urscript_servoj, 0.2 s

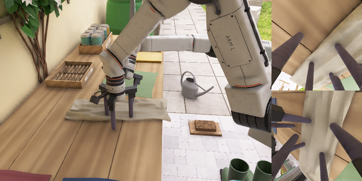R joints 92 -19 92 41 98 88 -74, 552 368 897, -32 53 -78, 94 31 -17, 95. L joints 163 17 -18 117 -4 -51 -74, 480 432 874, -2 2 -100, 98 21 -1, 96. Torso joints 600. Camera -115 806 1417, 67 -53 -51, -62 -78 -1
servoj([1.6096, -0.3367, 1.6116, 0.7240, 1.7188, 1.5348, -1.2901]) # right
rq_move(46) # right
servoj([2.8499, 0.2948, -0.3179, 2.0380, -0.0671, -0.8815, -1.3000]) # left
rq_move(45) # left
set_torso([0.600])

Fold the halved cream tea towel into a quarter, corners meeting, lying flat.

servoj([1.6134, -0.3395, 1.5873, 0.7195, 1.7252, 1.6158, -1.2569]) # right
rq_move(45) # right
servoj([2.8738, 0.2729, -0.3110, 2.0951, -0.0782, -0.8587, -1.2978]) # left
rq_move(44) # left
